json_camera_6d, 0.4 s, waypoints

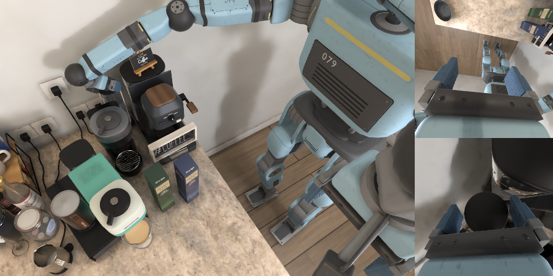R -398 -220 1094, 24 -4 97, 92 34 -21, 94. L 178 110 346, -2 55 84, -52 -72 46, 94. Camera 1076, 2 -55 -84
{"right": {"position": [-0.398, -0.220, 1.094], "rotation": [0.322, -0.939, -0.119, 0.917, 0.341, -0.209], "gripper": 0.094}, "left": {"position": [0.178, 0.110, 0.346], "rotation": [-0.855, 0.425, -0.296, -0.518, -0.722, 0.459], "gripper": 0.094}}

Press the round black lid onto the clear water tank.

{"right": {"position": [-0.398, -0.232, 1.070], "rotation": [0.322, -0.939, -0.118, 0.917, 0.341, -0.209], "gripper": 0.094}, "left": {"position": [0.179, 0.110, 0.346], "rotation": [-0.855, 0.425, -0.297, -0.518, -0.722, 0.458], "gripper": 0.094}}
